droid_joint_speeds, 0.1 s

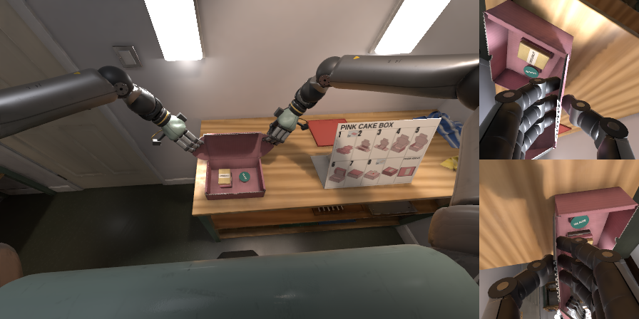R joints 109 41 -122 90 -47 37 -31, 577 -159 1013, -9 50 -86, -100 0 10, 0, tips 0 -11 144, 23 5 147, 0 5 147, -23 4 147. L joints 97 47 -102 96 -58 23 -13, 566 141 1016, 0 -51 -86, 92 33 -20, 0, tips 0 11 146, 23 -7 147, 0 -7 147, -23 -7 147. Torso joints 784. Base. Head -4 54. Camera 129 -5 1501, 58 -4 -81, -7 -100 0

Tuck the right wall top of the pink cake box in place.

[0.00, 0.00, 0.00, 0.00, 0.00, 0.00, 0.00, 1.00, 0.000, 0.000, 0.000, 0.000, 0.000, 0.000, 0.000, 0.000, 0.000, 0.000, 0.000, 0.000, 0.00, 0.00, 0.00, 0.00, 0.00, 0.00, 0.00, 1.00, 0.000, -0.052, -0.029, 0.000, 0.027, -0.021, 0.000, 0.021, -0.010, 0.000, 0.031, -0.009, 0.000, 0.000, 0.000, 0.00, 0.00, 0.00]
